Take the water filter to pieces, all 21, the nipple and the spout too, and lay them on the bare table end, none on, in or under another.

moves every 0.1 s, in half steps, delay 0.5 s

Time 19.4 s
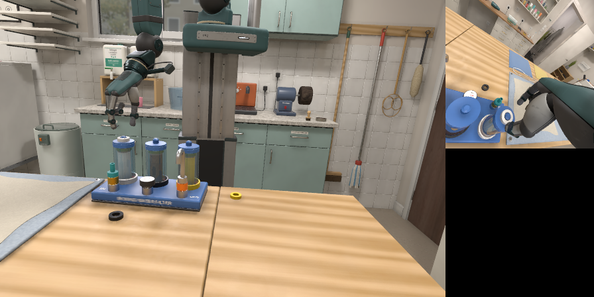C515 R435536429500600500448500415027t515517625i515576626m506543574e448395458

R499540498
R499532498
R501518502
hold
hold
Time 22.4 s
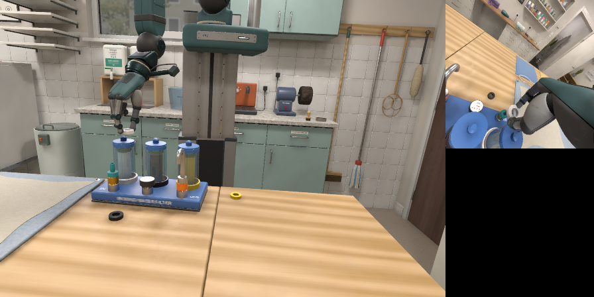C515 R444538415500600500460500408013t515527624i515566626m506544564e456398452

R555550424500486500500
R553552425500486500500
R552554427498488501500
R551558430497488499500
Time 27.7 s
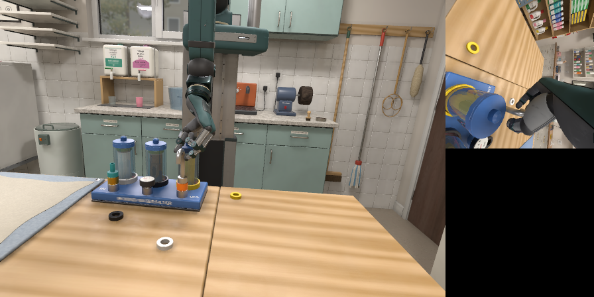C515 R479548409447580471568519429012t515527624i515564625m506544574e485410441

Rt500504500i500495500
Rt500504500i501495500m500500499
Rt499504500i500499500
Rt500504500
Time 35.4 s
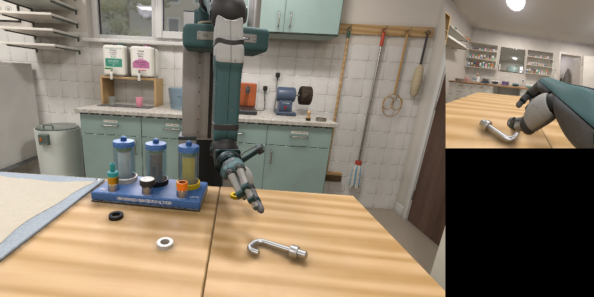C515 R521564377549560436464447423023t515521626i515575627m506543582e501463445

R500500500
Rm500504500
R500492500t500510501i500491501m500495500
R500474500i500490501m500490500
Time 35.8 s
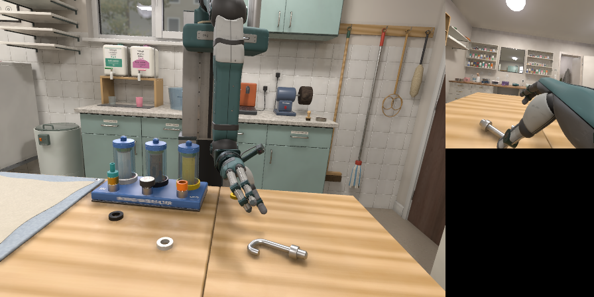C515 R521564377549560436464447423096t515489623i520605624m504597626e501463445

R498460501502500499500i500494500m500495500
R491458503507502495500i500498500m500495500
R476460511513508484500
R452460526526516471500
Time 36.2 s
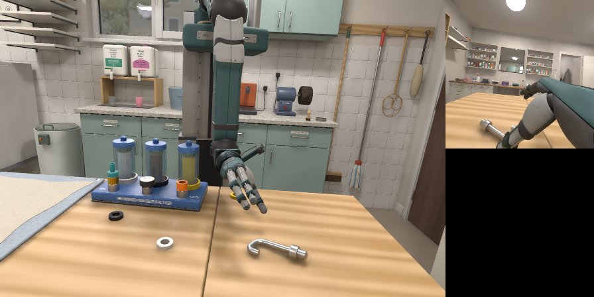C515 R522564377549560436464447423096t515489623i521605624m504606625e501462444

R433458538536526459500
R422456544541534451500
R417458548543540448500
R416460548541544449500
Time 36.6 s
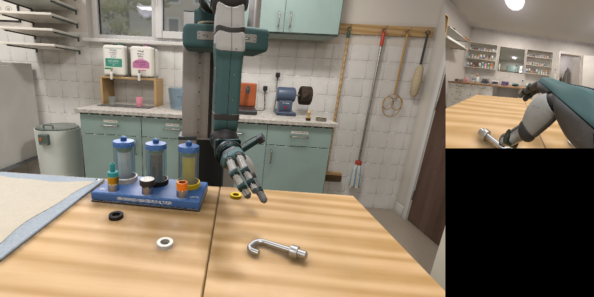C515 R520556378549560438461451422083t515498624i521596625m505597625e500451441

R416460548539548449500
R414460551539554449500
R415460553537558450500
R415462553536560453500
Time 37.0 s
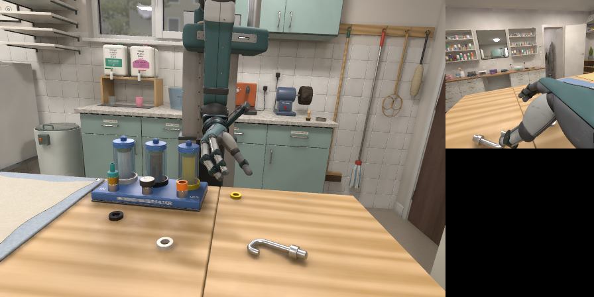C515 R505547387557559443435489425083t515498624i521596625m505596625e491430438

R414464551537564455500
R414462551535568457500
R415462553534572460500
R415464553533574462500
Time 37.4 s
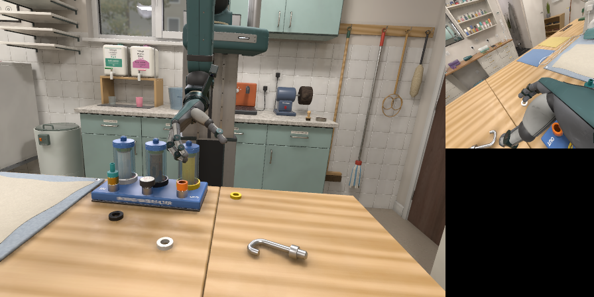C515 R487537398556554437417537458083t515498624i521596625m505596625e480410441

R416464550532576465500
R416464550532580467500
R416466548534580470500
R417470546533580473500
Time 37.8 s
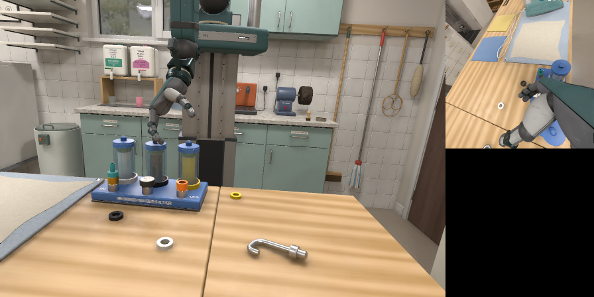C515 R469529409540555427428569512082t515498624i521595625m505596625e470392451

R425478540530572478500
R445492529522554485500
R464512518514536493500
R483540506507516495500
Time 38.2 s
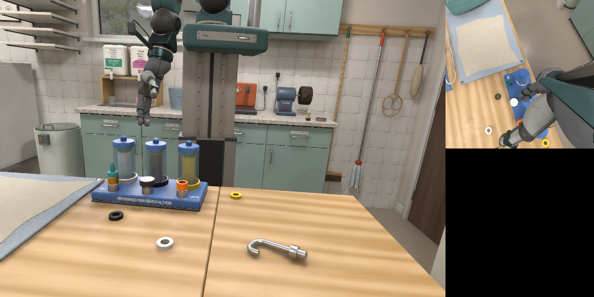C515 R451522420512565425470574560082t515498624i521595625m505596625e463379462

R496556500504504499500
R499556498
R500542500
R501518502
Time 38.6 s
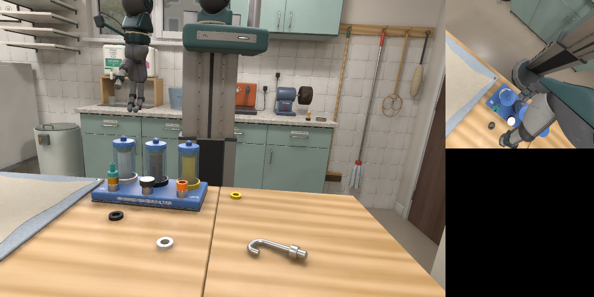C515 R436519429489579439513562577082t515498624i521595625m505596625e456378466

R501504502
hold
hold
hold
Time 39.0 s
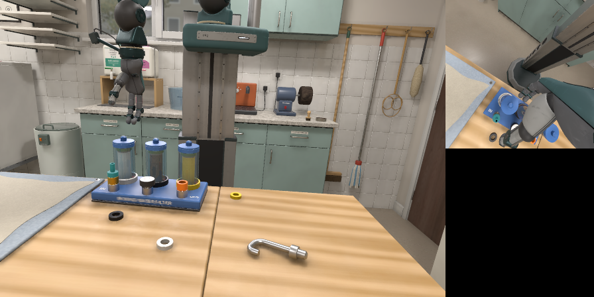C515 R435530429487580442517560578082t515498624i521595625m505596625e453388460

R498518501498500501500
R499536503
R498552501
R497560499
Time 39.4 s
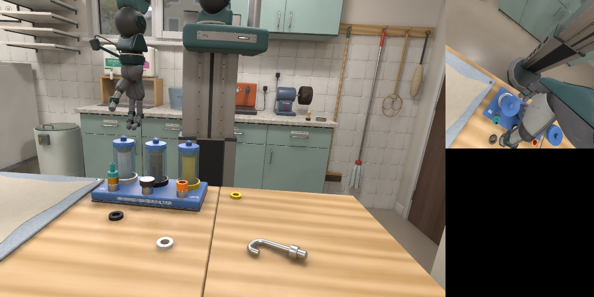C515 R435531429487580442517560578082t515498624i521595625m505596625e453388460

R500562500
R501558502
R501546502
R500530500
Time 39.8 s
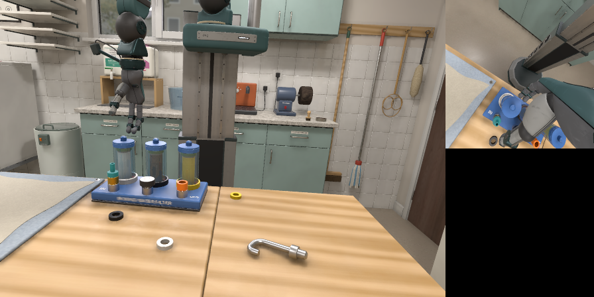C515 R435537429487580441517560578082t515498624i521595625m505596625e451394457

R501516502
hold
hold
hold
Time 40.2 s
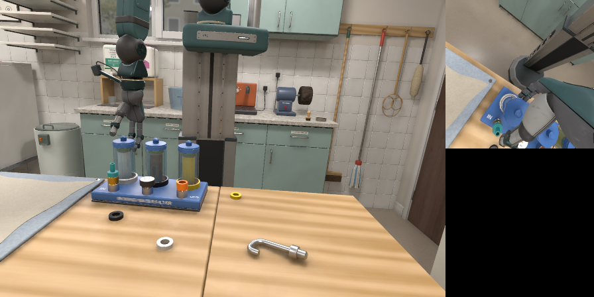C515 R435550429487580441517560578082t515498624i521595625m505596625e449405453

Rt500514500i500488500m500488500
hold
Rt500512500i500489500m500488500
Rt500502500i500501500m500501499
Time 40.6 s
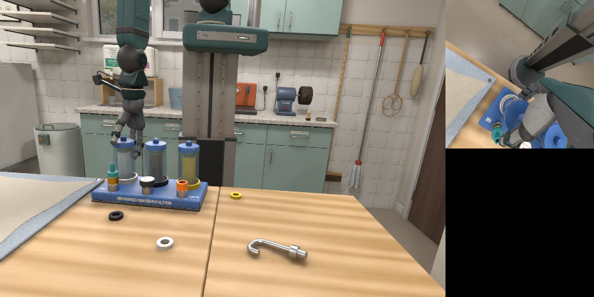C515 R435553429487580441517560578082t515498624i521595625m505596625e448407452

Rt501507500i500498500m500499499
Rt501509500i500497500
R497500499500488500500t501512500i500492500m500495500
R496500500500464500500t500512500i500491500m500494500
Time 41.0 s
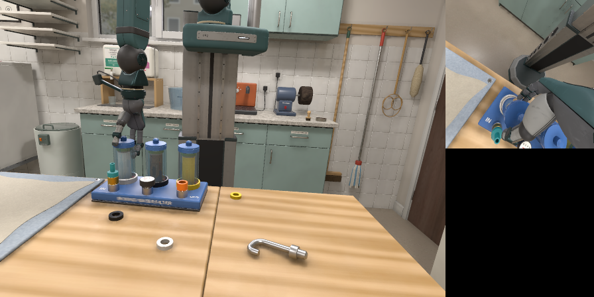C515 R435553429487580441517560578069t515505624i521589625m504589625e448407452

R494500500500438500500t500513500i500490500m500493500
R491500499498414501500t499514500
R490500497498402501500
R492500495498398501500
R493500492498396501500
R495498491500396500500
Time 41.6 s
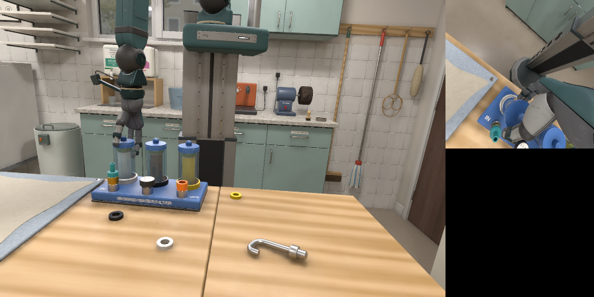C515 R434553429499580440502560580066t516507624i521588625m504589625e447407453

R497498491500396500500
R499500492498396501500
R501500491498396501500
R504500492500396500500
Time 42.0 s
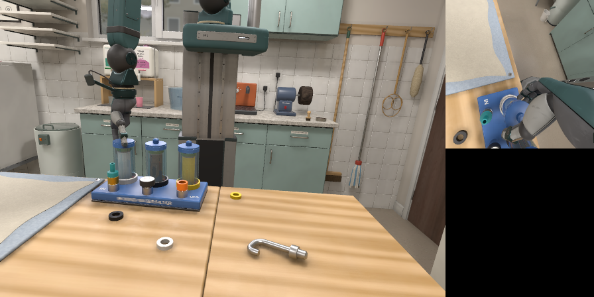C515 R434553429539580455448560560066t515507625i521587625m504588625e442408455

R504500492500396500500
R506500493500396500500
R507500495500404500500
R506500498500420500500t497515499i499492500
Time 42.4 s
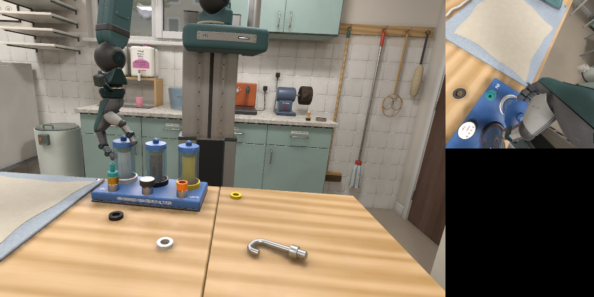C515 R434553428560580496420560505066t516507625i521587625m504588625e442410455

R504500500500446500500
R503500501502474499500
hold
hold
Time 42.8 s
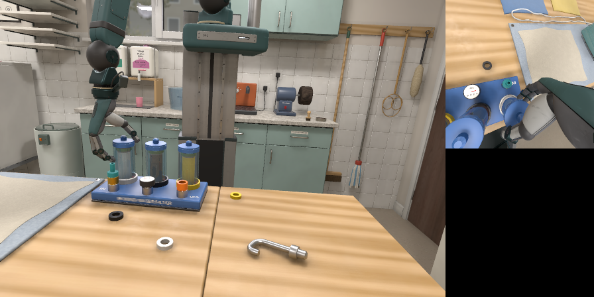C515 R435553428545580539440560447066t517507625i522587625m504588625e444412453

R499500503t497510499i499493500m501496499
R499498503t499503500i500498500m500498500
Rt500499500i500501500m500501500
R499500503500506500500t500497500i500503500m500503500
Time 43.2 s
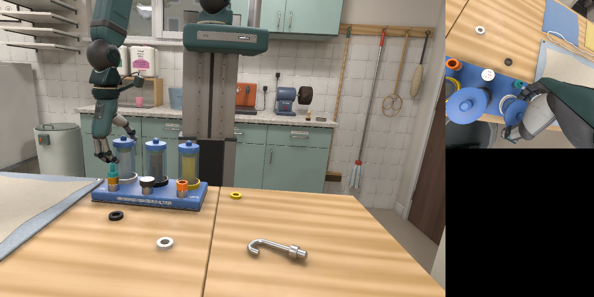C515 R435553428529580552461560430066t517507625i521588625m504588625e445412452

R497502503500526500500t500495500i500504500m500505500
R497502503500550500500t499492500i499507500m500507500
R495500504500574500500t499494500i499506500m500504500
R494500507500594500500t499497500i499502500
R495500508500602500500i500499500
R496500508500602500500t499500500
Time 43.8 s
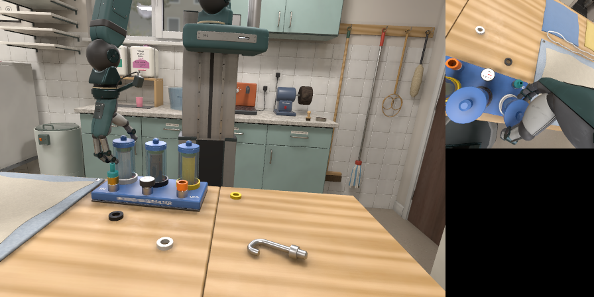C515 R435553428533580549455560433072t517504625i522592625m504591625e445412453

R497500510500604500500
R500500511500604500500
R502500510500604500500
R505500509500604500500
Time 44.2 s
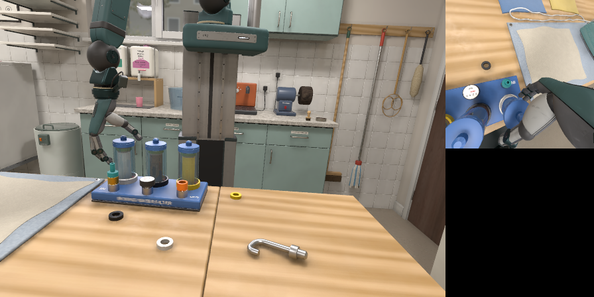C515 R435553428557580518424560475083t516498625i521596625m504596625e442410455

R507500506500602500500
R507500506500602500500
R508500505500604500500
R508500504500602500500
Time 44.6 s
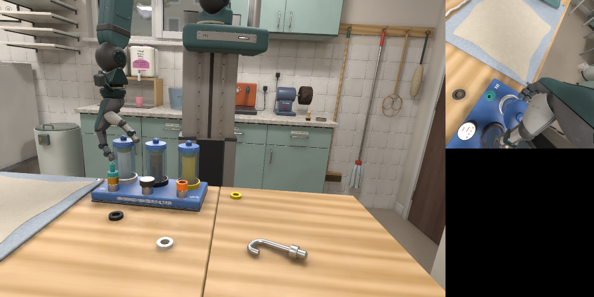C515 R434553429553580472429560536082t515498625i521595625m504596625e442408456

R508500504500588500500
R507500502500570500500
R504500500500540500500
hold
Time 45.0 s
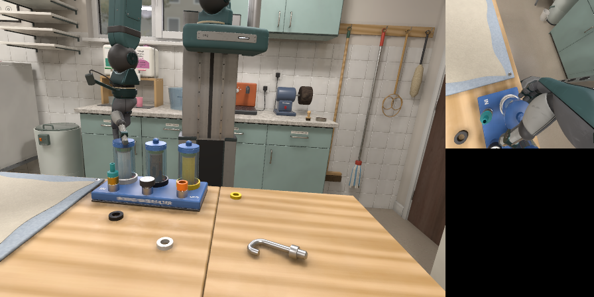C515 R434553429518580442476561576082t515498625i521595625m504596625e445407454

hold
Rt500505500i500494500m500494500
Rt500511500i500488500m500488500
Rt500511500i500488500m500488500
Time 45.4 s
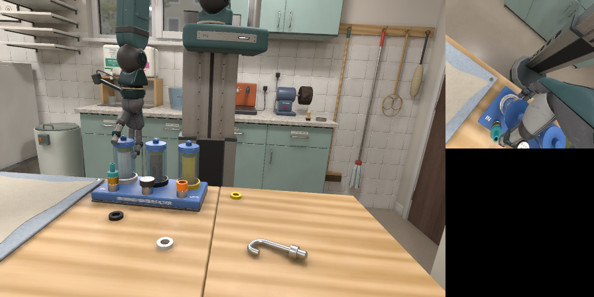C515 R435553429487579441516561578082t515498625i521595625m504596625e448407452

Rt500510500i500501500m500501500
R499500496500500500500t500502500i500498500m500499499
Rt500506500i500494500m500497499
R498500501500496500500t500506500i500491500m500494499
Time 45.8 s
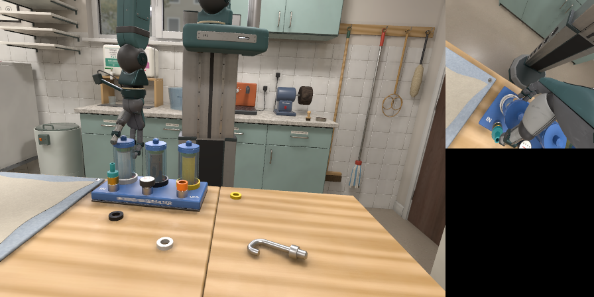C515 R435553429487579441517561578072t515503625i521590625m504590625e448407452

R496500500500476500500t500509500i500490500m500494500
R495500498500452500500t500511500i500490500m500494500
R492498496500426500500t501512500i500490500m500494500
R490498495498406501500i500489500
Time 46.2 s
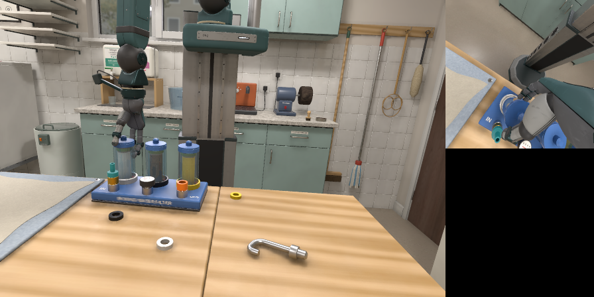C515 R435553429487580441517560578069t515506625i521590625m504590625e448407452

R492500495498398501500t500512500m501493500
R493500492498396501500
R495500491498396501500
R497500491498396501500
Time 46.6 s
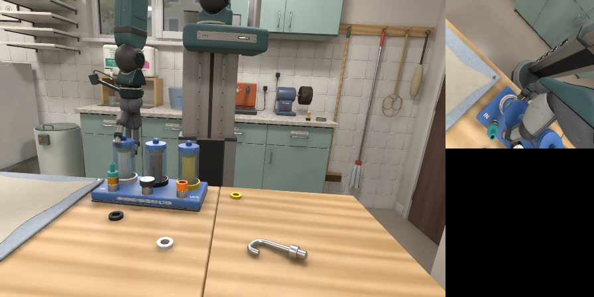C515 R434553429508580441490560579067t515507625i521588625m504589625e446407453

R498500490500396500500
R500500489500396500500
R503500490498396501500
R505500492498396501500
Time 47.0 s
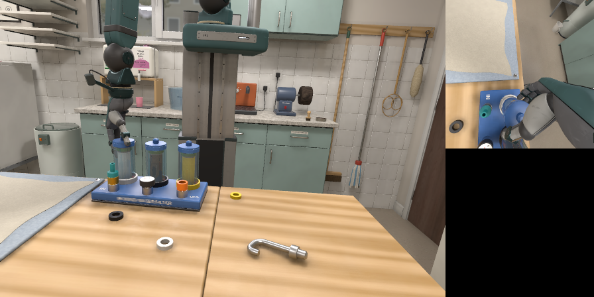C515 R434553429548580463437560549067t516506625i522588625m504589625e442408455

R506500493500396500500
R508498493500400500500
R508498497500412500500
R506500500502430499500
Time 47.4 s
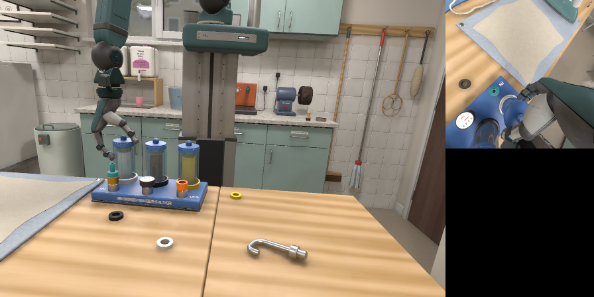C515 R434553428559580508421560489067t516506625i522588625m504588625e442410455

R504500500502460499500
hold
hold
R501498502t498510500i499493500m500496500
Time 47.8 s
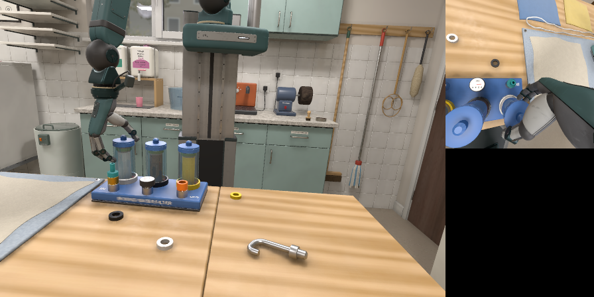C515 R435552428538580546449559438067t516506625i522588625m505588625e444411453

Rt499503500i500498500m500499500
Rt500499500i500501500m500501500
R499500503500504500500t500496500i500503500m500503500
R497500503500524500500t500495500i500504500m500505500
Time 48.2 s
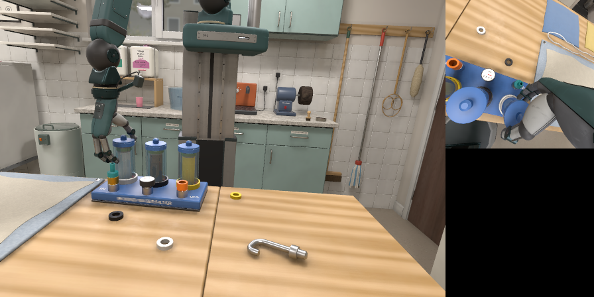C515 R435552428529580552460560430067t516506625i522588625m504589626e445412452

R495500504500550500500t499493500i500507500m500506500
R493500505500574500500t499495500i499505500m500504500
R494500507500594500500i499502500
R495500508500602500500
R496500508500602500500i500499500
R499500509500602500500
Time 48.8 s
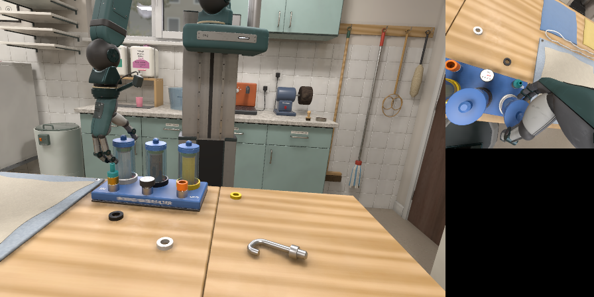C515 R435552428536580548452560436076t516502625i522592625m504593626e444411453

R502500510500604500500
R502500510500604500500
R503500508500604500500
R505500507500604500500
